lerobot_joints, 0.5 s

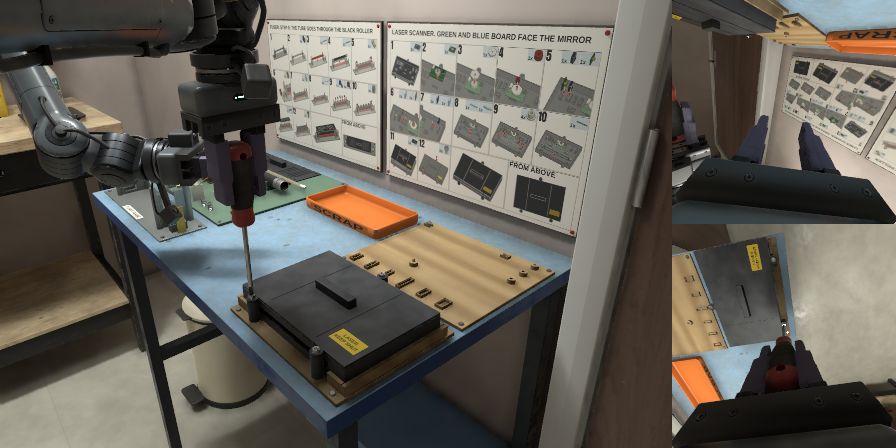R joints -22 19 -38 123 11 -94 -60, 218 -106 186, 0 1 -100, -100 -2 0, 31. L joints 7 33 -90 76 52 27 40, 317 54 162, 70 -71 0, 71 70 0, 44. Torso joints 727. Base. Camera -34 -605 385, 56 72 -41, 78 -63 -3
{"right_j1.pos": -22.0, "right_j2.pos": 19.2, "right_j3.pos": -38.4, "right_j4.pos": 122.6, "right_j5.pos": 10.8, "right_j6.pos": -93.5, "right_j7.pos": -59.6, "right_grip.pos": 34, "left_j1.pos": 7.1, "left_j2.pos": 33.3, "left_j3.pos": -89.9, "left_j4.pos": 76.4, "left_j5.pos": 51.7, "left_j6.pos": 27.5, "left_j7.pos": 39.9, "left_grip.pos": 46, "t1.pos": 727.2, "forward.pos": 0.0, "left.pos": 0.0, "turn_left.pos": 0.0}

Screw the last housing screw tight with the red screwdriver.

{"right_j1.pos": -14.9, "right_j2.pos": 23.8, "right_j3.pos": -51.8, "right_j4.pos": 121.1, "right_j5.pos": 37.9, "right_j6.pos": -94.1, "right_j7.pos": -8.5, "right_grip.pos": 0, "left_j1.pos": 7.0, "left_j2.pos": 33.3, "left_j3.pos": -89.9, "left_j4.pos": 76.4, "left_j5.pos": 51.7, "left_j6.pos": 27.5, "left_j7.pos": 40.0, "left_grip.pos": 46, "t1.pos": 727.6, "forward.pos": 0.1, "left.pos": 0.0, "turn_left.pos": 0.0}
